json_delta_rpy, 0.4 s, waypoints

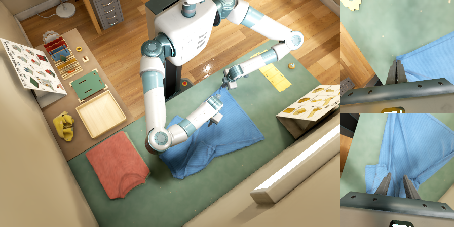R 441 -162 172, 0 0 -100, 97 24 0, 43. L 310 164 35, -15 8 -98, 88 -45 -17, 3. Base. Camera 629 -609 1452, -27 23 -94, 65 76 1

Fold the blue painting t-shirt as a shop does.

{"right": {"position": {"x": 0.8, "y": 0.5, "z": 0.0}}, "left": {"position": {"x": 21.6, "y": 14.7, "z": 0.3}, "rotation": {"roll": 0.0, "pitch": -0.3, "yaw": 2.0}}, "base": {"forward": -23.3, "left": -2.6, "turn_left": -1.6}}
